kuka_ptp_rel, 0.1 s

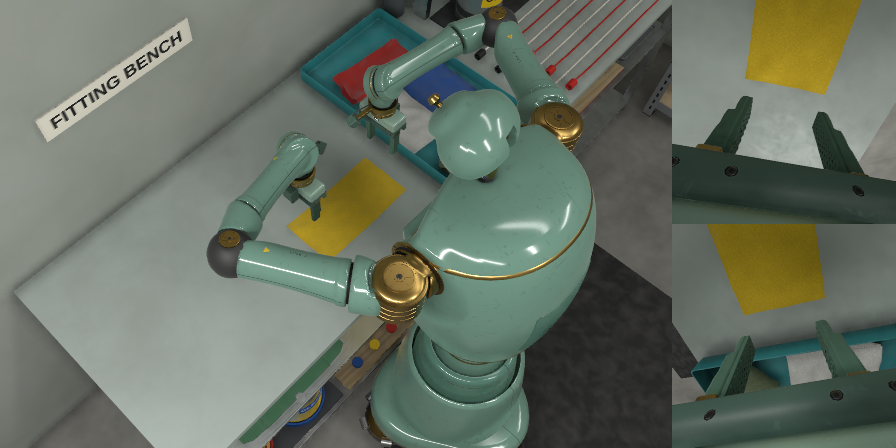R joints 101 37 -100 111 119 -98 15, 472 -141 902, -7 0 -100, 100 -1 -7, 63. L joints 101 35 -99 110 120 -98 14, 476 128 904, -6 0 -100, -100 1 6, 63. Torso joints 287. Base. Camera -161 704 2330, 34 -36 -87, -72 -69 1

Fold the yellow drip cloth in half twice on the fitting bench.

R: PTP_REL {A1 -0.01, A2 0.00, A3 0.08, A4 -0.05, A5 0.12, A6 -0.07, A7 -0.35}
R: GRIP(60.4)
L: PTP_REL {A1 -0.04, A2 0.05, A3 0.10, A4 0.07, A5 0.04, A6 0.06, A7 -0.18}
L: GRIP(59.7)
